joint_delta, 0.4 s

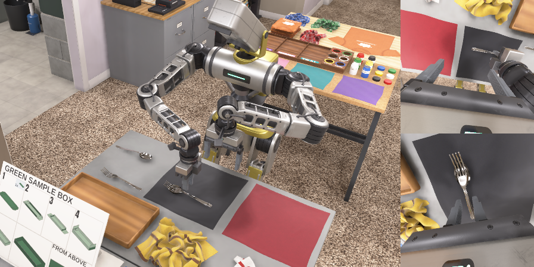R joints 76 10 -88 79 -103 87 -24, 462 4 886, 0 0 -100, -100 -4 0, 25. L joints 93 33 -77 93 93 -104 61, 461 133 1063, 0 0 -100, 0 -100 0, 103. Torso joints 429. Base. Camera 1433 566 1952, -71 -38 -59, -50 86 5

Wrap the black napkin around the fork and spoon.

R519518500484521504335508 L448486466457446564460480 T503 B500500500
